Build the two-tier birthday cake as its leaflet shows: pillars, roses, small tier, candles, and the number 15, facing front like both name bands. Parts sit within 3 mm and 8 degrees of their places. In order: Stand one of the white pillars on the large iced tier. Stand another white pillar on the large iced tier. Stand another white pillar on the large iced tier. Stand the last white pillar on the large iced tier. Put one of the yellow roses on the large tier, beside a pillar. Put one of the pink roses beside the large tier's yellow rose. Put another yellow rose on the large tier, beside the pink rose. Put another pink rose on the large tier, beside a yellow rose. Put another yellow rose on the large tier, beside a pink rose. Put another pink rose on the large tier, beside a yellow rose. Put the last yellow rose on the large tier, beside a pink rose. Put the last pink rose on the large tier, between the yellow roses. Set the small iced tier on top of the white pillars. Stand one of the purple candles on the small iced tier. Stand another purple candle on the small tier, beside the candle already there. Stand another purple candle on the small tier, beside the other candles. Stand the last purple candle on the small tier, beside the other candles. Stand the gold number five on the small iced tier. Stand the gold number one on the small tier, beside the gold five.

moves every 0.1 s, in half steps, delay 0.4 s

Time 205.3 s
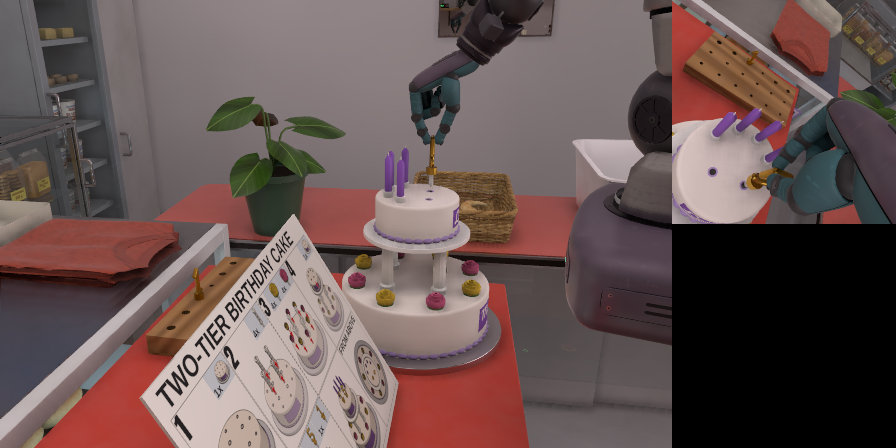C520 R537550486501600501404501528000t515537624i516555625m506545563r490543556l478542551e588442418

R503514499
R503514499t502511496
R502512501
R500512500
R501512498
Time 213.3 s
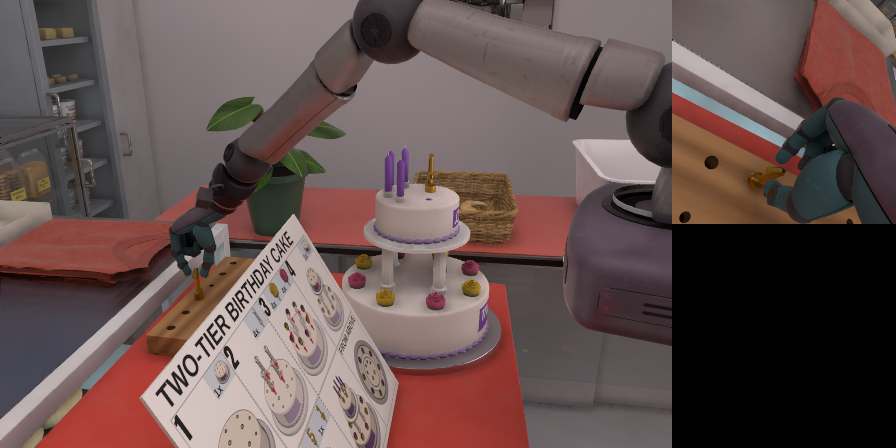C520 R434610494500600500405500531007t515531624i515562626m507543574r490540566l478539560e518505447

Rt500504500i501494499
Rt500502499i500496498
Rt501507497i501492496m500500498r500501498l501501498
Rt501512496i501489496m500500497r500500497
Ri502490496m500500497r500500497l501500497
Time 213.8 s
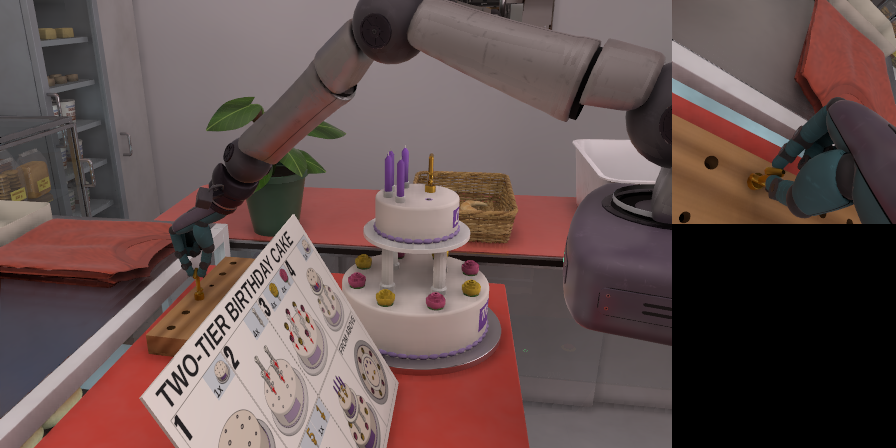C520 R434610494500600500405500531000t515535624i516556626m507543574r490540566l478539560e518505447

R503496499m500500497r500500497l500500497
R503482499t501510497i502489496m500500497r500500497
R504464501m500500497r500500497l500500498
R513430499m500500497r500500497l501501498
R527402496
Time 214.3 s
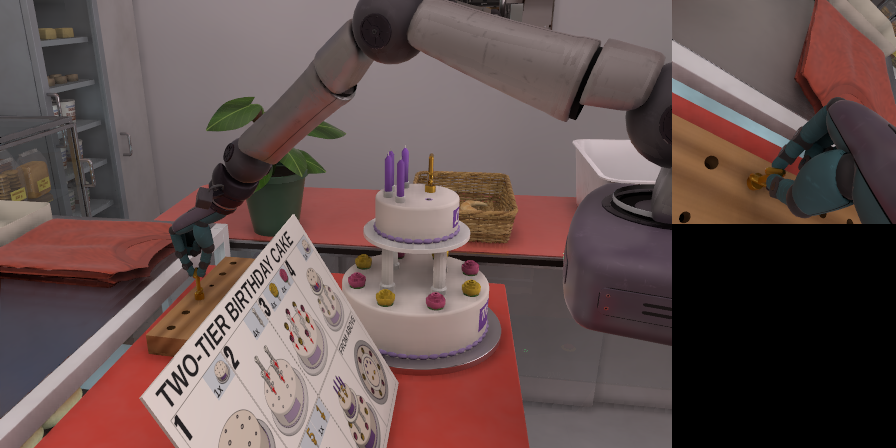C520 R434610494500600500405500531000t515536624i516554626m507544571r490540563l479540557e518505447

R552386491m500500497r500501497l500501498
R577384486
R595388484498498499500e570378482
R604392480m500501498r499501499l500501498
R607394480
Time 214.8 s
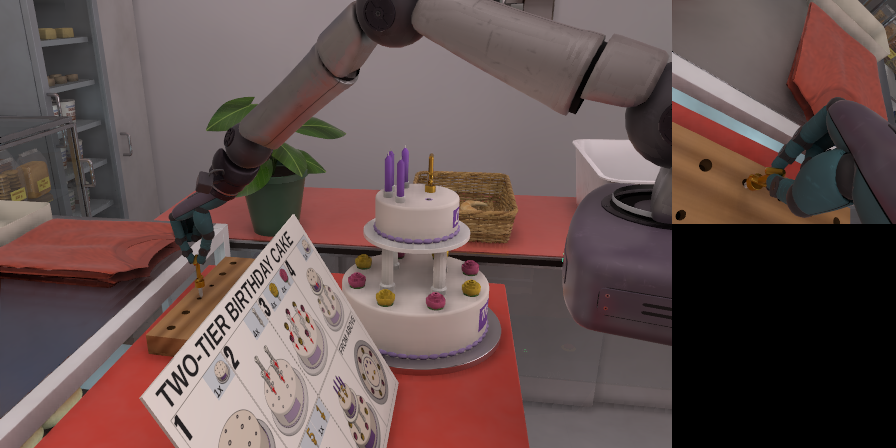C520 R435602494499600500405499531000t515536624i517554626m507544567r490540559l479540554e520498446

R610394479
R608394478t502510497r500502499
R608394478
R608394478
R609394481
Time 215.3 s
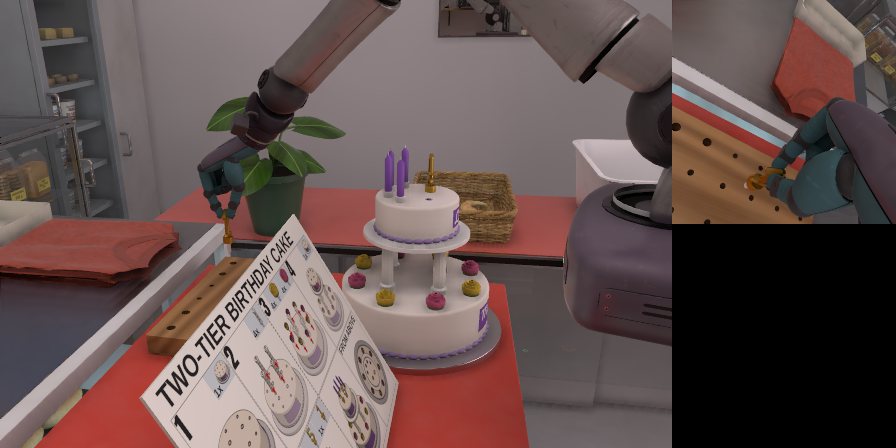C520 R452579491499600500405499530000t515536624i517554626m507545563r490541557l478542551e534474442

R609394481498498499500
R609394481
R609394481
R609394481
R609396481
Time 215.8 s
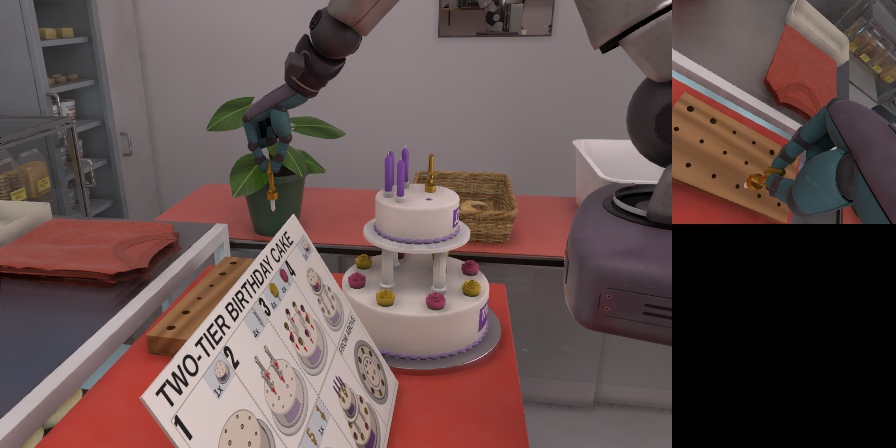C520 R473558487499600500405499530000t515536624i517554626m507545563r490543556l478542551e554455434

R610400479498498499500
R618422478
R624452476
R628496477
R626536476
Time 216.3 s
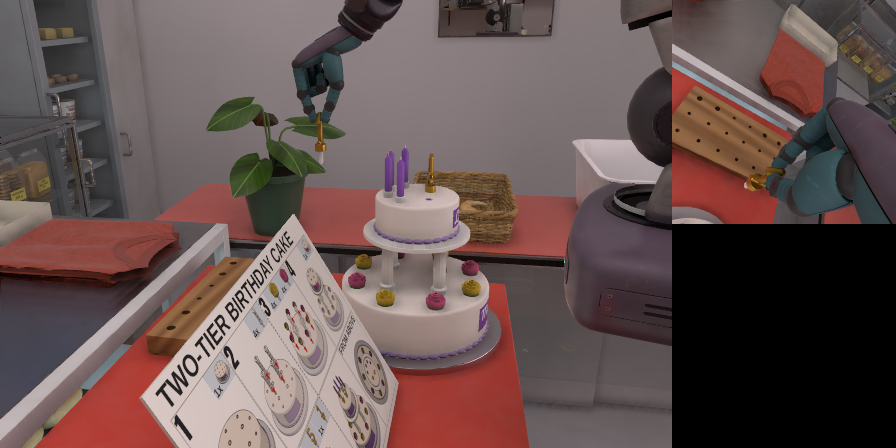C520 R492539484499600500404499530000t515536624i517554626m507545563r490543556l478542551e574444421

R624568476500498500500
R614584477
R590592483
R563590489
R535574494499500497500
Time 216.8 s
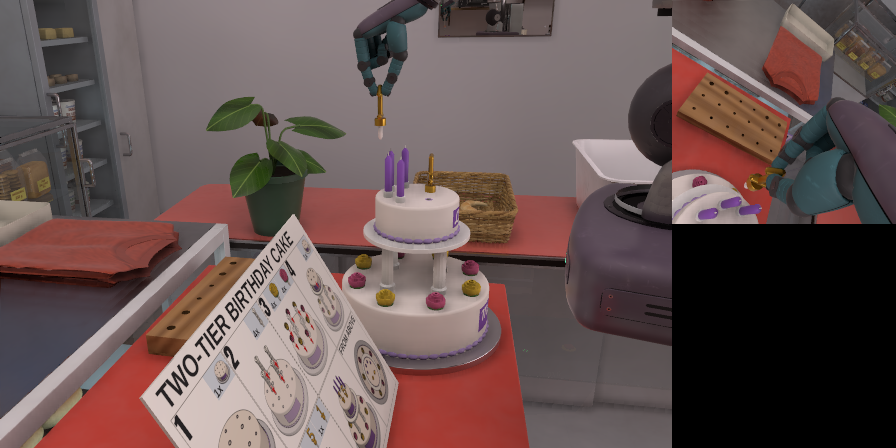C520 R518530479499600500404499529000t515536624i517554626m507545563r490543556l478542551e591441409

R517552497
R506530499
hold
R503504499
hold
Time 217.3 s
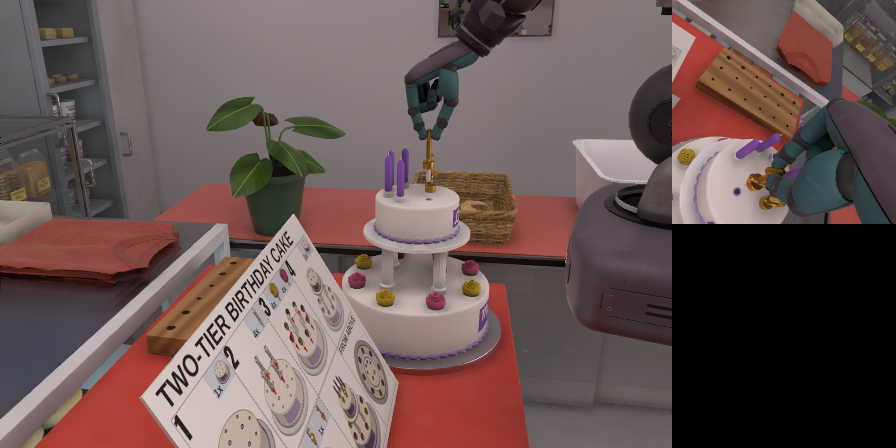C520 R534547476499600500404499528000t515536624i517554626m507545563r490543556l478542551e592441409

hold
hold
hold
R500500500
R498500499
hold
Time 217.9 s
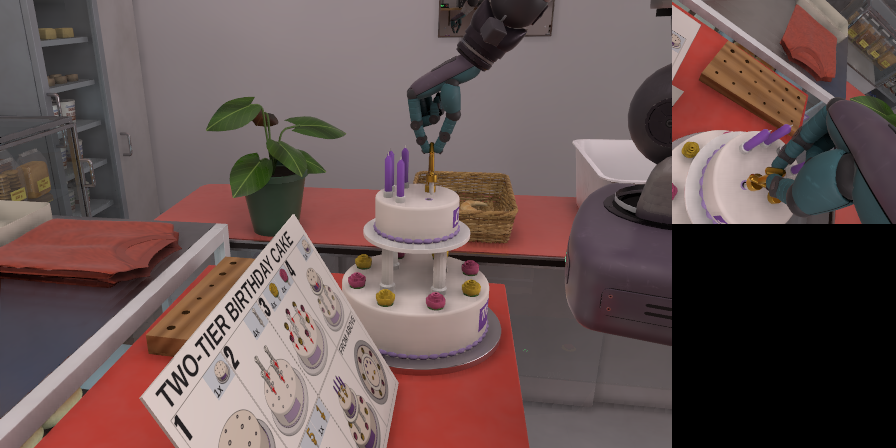C520 R535551475500600500404500528000t515536624i517554626m507545563r490543556l478542551e590441411

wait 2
R503500499
R502504501503494502500
R502510501507490504500
R502514501508488503500
R500514500
R500512500
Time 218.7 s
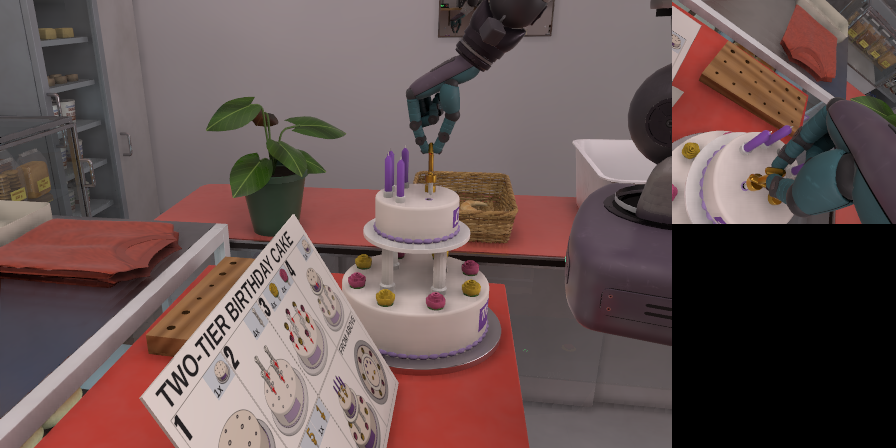C520 R535551475500600500404500528000t515536624i517554626m507545563r490543556l478542551e590441411

R500512500
R503514499
R503514499
R503514499
R502512501
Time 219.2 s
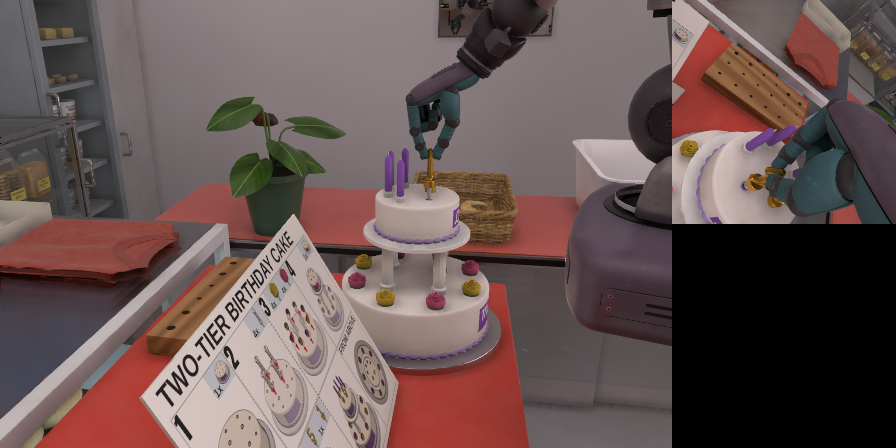C520 R535553476498600503403498522000t515536624i517554626m507545563r490543556l478542551e588441412

R500512500
R500514500
R501514498
R503514499
R503510499
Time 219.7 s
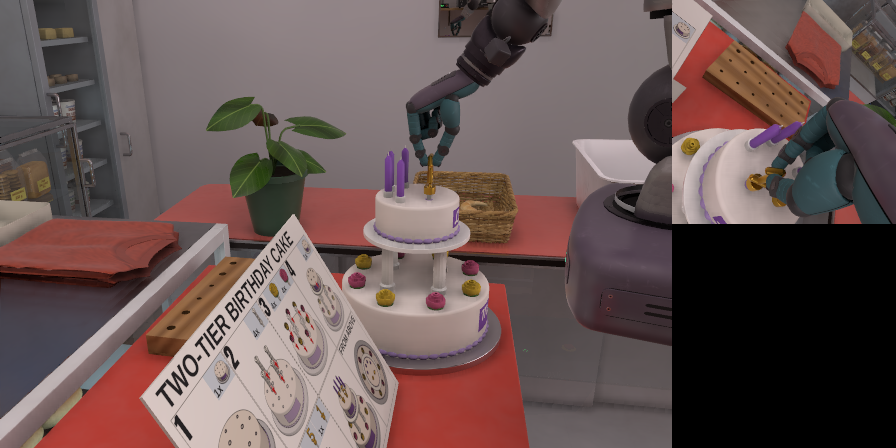C520 R535556476498600503403498522000t515536624i517554626m507545563r490543556l478542551e586442414

hold
hold
hold
Rt501508497i501492497
Rt500503499i500497499
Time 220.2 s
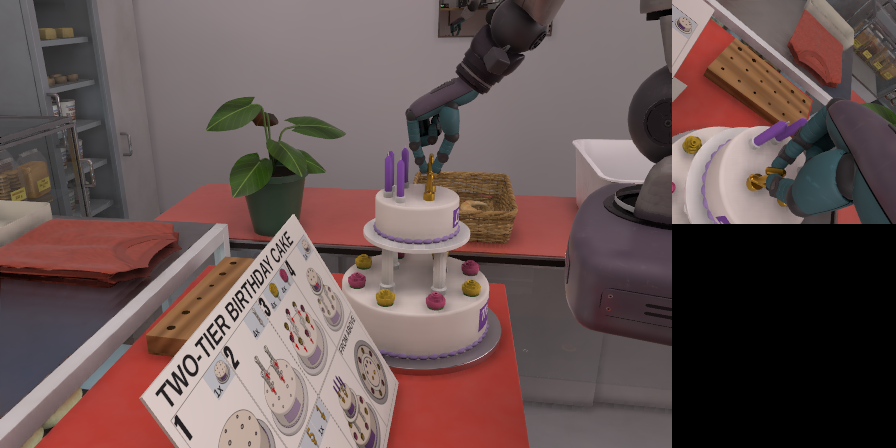C520 R535558476498600503403498522000t515536624i517554625m507545563r490543556l478542551e584442416

Rt500499500i500501500
Rt500497500i500503500
Rt501495500i500505500
Rt500490500i499512499m500500502r500498504l500498504
Rt500494500i499510500m500499507r500499503l500499503
Rt500498500i499506500m500499505r500498507l501498505
Rr500500504
R502496501m500499504r500500504l500500502
R502490501r500500502l500500502
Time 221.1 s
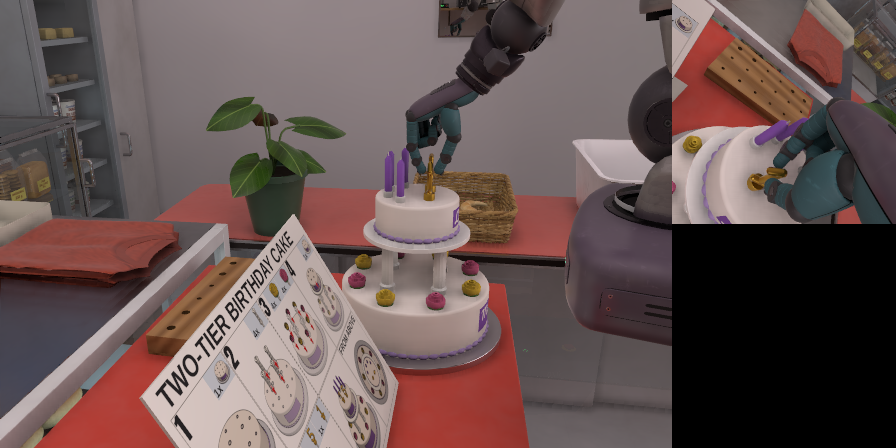C520 R535559475499600503403498522007t515530624i516560625m507545564r490542557l478541551e584442417

R502480501r500500502
R503468499m499500502l500500502
R501450498r500499501l500500502
R501430498t500493500i500507500m500501502r500499501
R501404498t500485500i500514500r500499501
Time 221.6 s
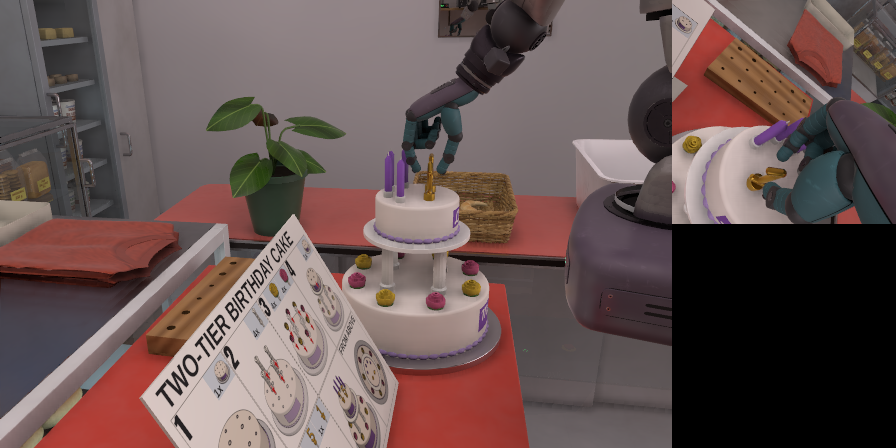C520 R535558476499600503403498522012t515528624i515566625m507543572r490541564l478540557e584442416

R502386501t500494500i500505500
R503386502t500487500i500512500
R503398502t500495500i500504500
R503424499t500484500i500516500
R502448501t500480500i500518500
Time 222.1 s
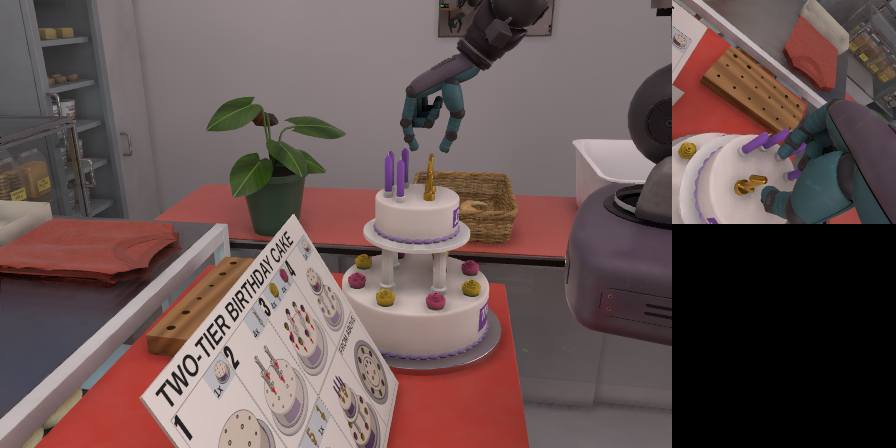C520 R534548475498600503403498522022t515521624i515573625m506543574r490540566l478539559e591441409

Ri500517499
R502488501
hold
Ri500501500
hold
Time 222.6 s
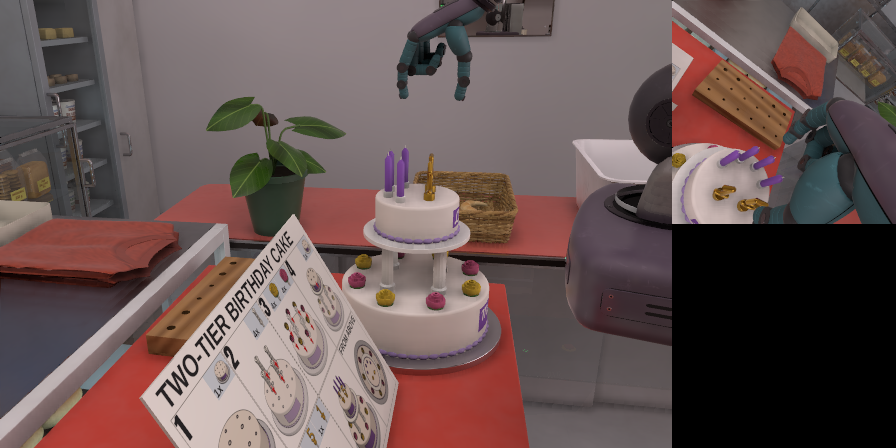C520 R535529475498600503403498522052t515502625i515593626m507544574r490540566l478539559e600442400

hold
hold
hold
hold
hold
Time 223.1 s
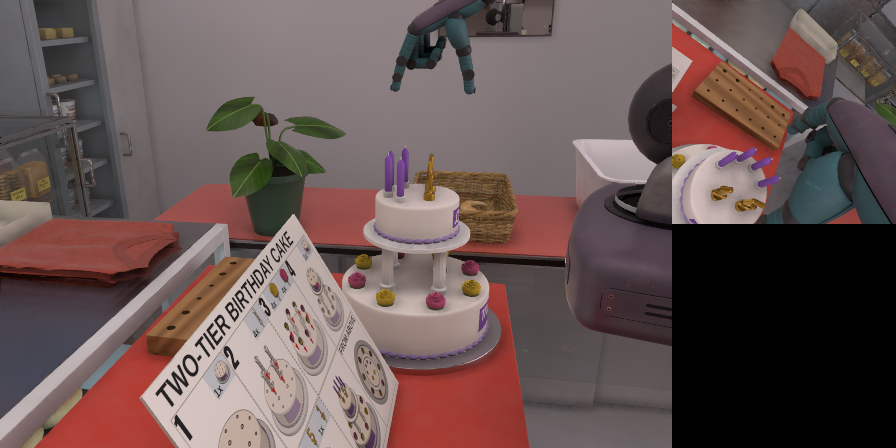C520 R535528476499600503403498522065t515492624i515602625m507544574r490540566l478539559e601442400

hold
hold
hold
hold
hold
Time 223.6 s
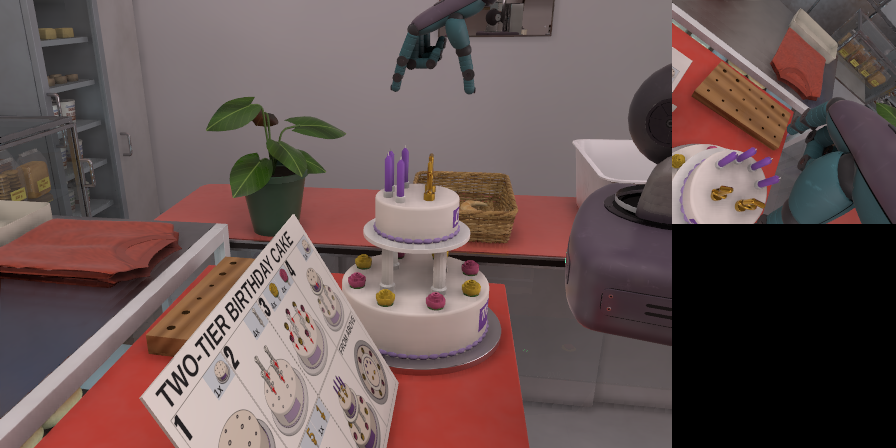C520 R535528476499600503403498522065t515492624i515601625m507544574r490540566l478539559e601442400

done
